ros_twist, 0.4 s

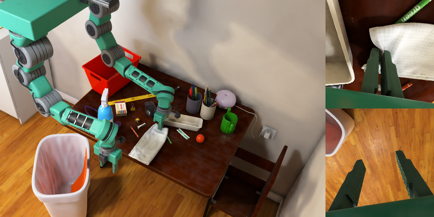R 396 -302 899, 0 0 -100, 100 1 0, 55. L 425 127 765, 0 -8 -100, 1 -100 8, 7. Base. Camera 963 -1022 2184, -30 64 -70, 87 49 7

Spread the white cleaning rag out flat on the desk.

right_twist: {linear: {x: 0.000, y: 0.000, z: 0.000}, angular: {x: 0.00, y: 0.00, z: 0.00}}
right_gripper: {position: 0.055}
left_twist: {linear: {x: -0.001, y: -0.056, z: 0.072}, angular: {x: 0.19, y: 0.00, z: 0.00}}
left_gripper: {position: 0.004}
cmd_vel: {linear: {x: 0.000, y: 0.000}, angular: {z: 0.000}}
